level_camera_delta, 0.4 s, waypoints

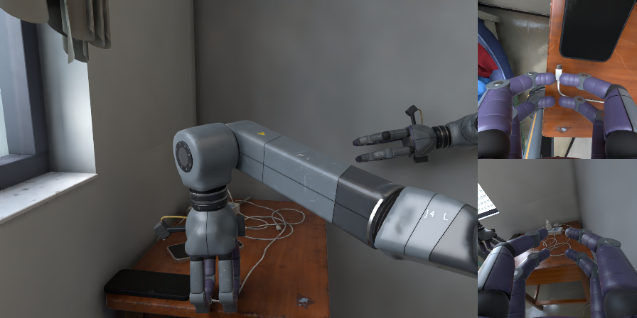R 324 206 1056, -98 18 9, 13 27 95, 29, tips 22 -25 176, 22 24 176, -22 24 176, -22 -24 176. L -32 385 626, 8 100 4, 8 -5 100, 4, tips 22 12 154, 22 -12 155, -22 -12 155, -22 12 155. Camera 1132, 0 21 98, 100 0 0

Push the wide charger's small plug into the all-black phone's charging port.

R500500500500500500501t500500500i500500500m500500500r500500500 L500503499503500499507t500505503i500498501m500498501r500502500
